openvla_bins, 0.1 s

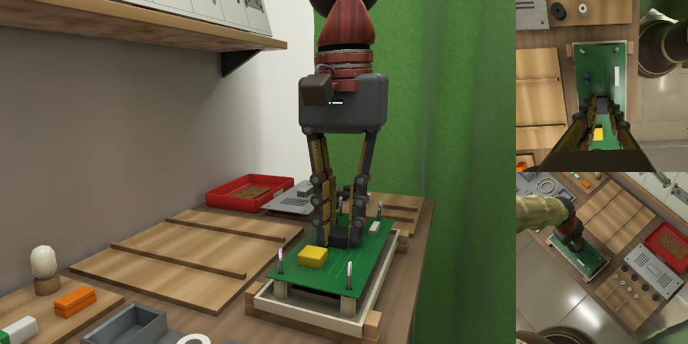R 101 66 450, 3 97 22, 88 7 -46, 21. Camera 1056, -3 -97 -22

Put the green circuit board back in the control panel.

128 128 128 128 128 128 70
